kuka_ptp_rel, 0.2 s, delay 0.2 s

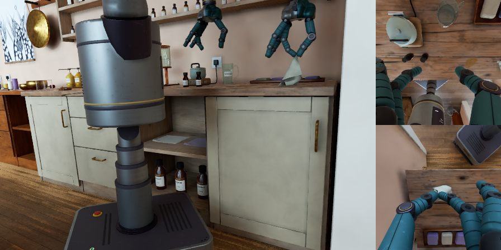R joints 0 63 20 63 -42 73 -104, 826 -78 1068, -8 -7 -99, -70 71 1, 0, tips 0 -15 233, 37 124 232, 0 11 234, -37 139 227. L joints -26 24 -51 114 0 42 113, 563 400 1157, 1 0 -100, 70 -71 1, 104, tips 0 68 232, 37 -160 210, 0 -65 234, -37 -164 207. Torso joints 241. Camera -14 -1203 992, 24 95 -20, 97 -25 -5

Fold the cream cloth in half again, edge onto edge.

R: GRIP(0.5)
L: GRIP(104.5)
